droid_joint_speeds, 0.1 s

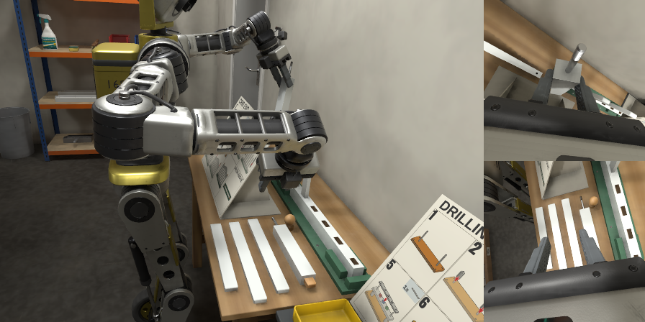R joints 102 106 -107 111 -59 84 93, 278 -382 227, 0 59 -81, 100 0 1, 48. L joints 92 33 -72 118 -109 100 102, 445 83 351, 49 -4 -87, 31 -92 22, 36. Torso joints 476. Base. Camera 43 -1019 588, 22 88 -41, 98 -21 5

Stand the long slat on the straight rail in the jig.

[0.39, 0.23, -0.81, -0.42, 0.05, 0.03, -0.74, 0.54, -0.05, 0.02, -0.30, 0.28, -0.51, -0.12, -0.30, 0.77, 0.018, 0.000, 0.000, 0.00]
